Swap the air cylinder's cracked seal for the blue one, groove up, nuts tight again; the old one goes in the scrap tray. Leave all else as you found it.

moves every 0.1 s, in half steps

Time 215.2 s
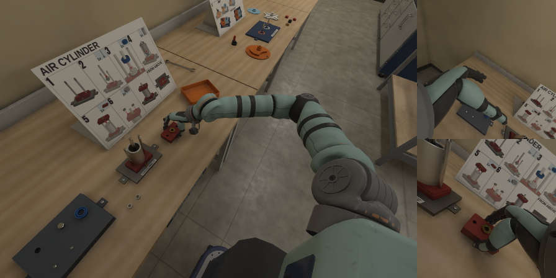C554 R480643360478597487415487551046t513513604i517572608m503570605e584595353 L434560250493543590594472520080t513510603i518411604m503411605e440568153

R501498497t499509499i500498500m501493499
Rt500501500i500499500m500499500
R502496499t500499500i500501500m500501500
Rt500498500i500502500m500501500
Rt500498500i500502500m500502500
Rt500498500i500503500m500502500
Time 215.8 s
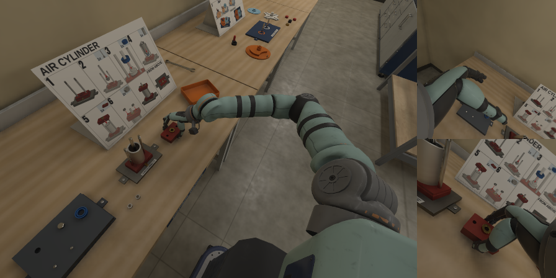C554 R480643361478597487415487551051t513511605i518575608m503573606e584595353 L434560250494543590594472520080t513510603i518411604m503411605e440568153

Rt500491500i500507499m500506500
Rt500490500i500509498
Ri500509498
hold
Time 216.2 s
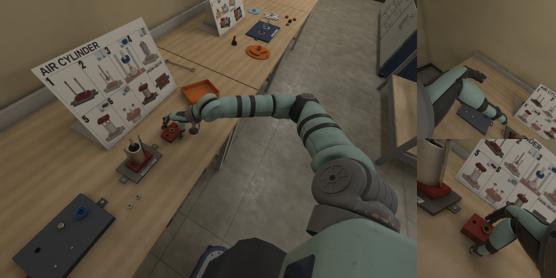C554 R480643361478597487415487551067t513502605i518584606m503578606e584595353 L434560250494543590594472520080t513510603i518411604m503411605e440568153

Ri500502500
Ri500499500
R501480497t500501500i500495500m500498500
R501450497i500492500
